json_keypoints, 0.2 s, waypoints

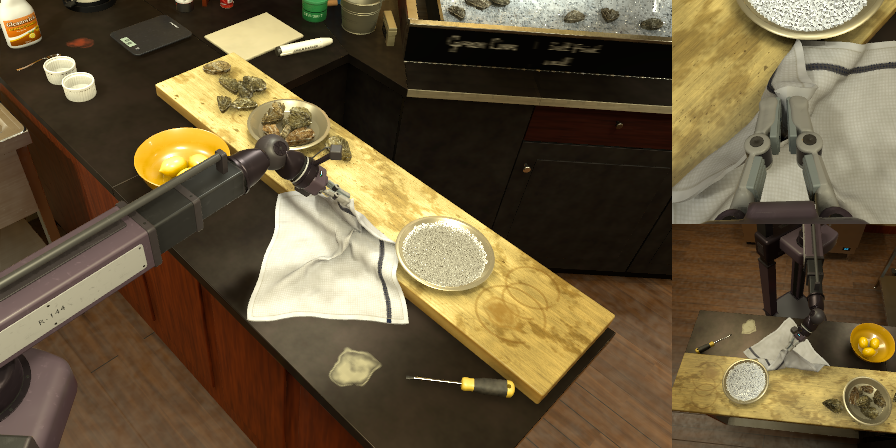R 545 -586 136, 0 -80 -60, -100 0 0, 3. Camera -454 -525 1093, 69 -3 -72, 2 -100 6
{"arm": {"points": [545.6, -489.3, 207.0, 557.1, -585.8, 135.6, 533.7, -585.7, 135.6]}}

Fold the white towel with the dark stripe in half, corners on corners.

{"arm": {"points": [511.9, -474.6, 208.5, 518.3, -573.3, 139.4, 493.0, -571.7, 139.3]}}
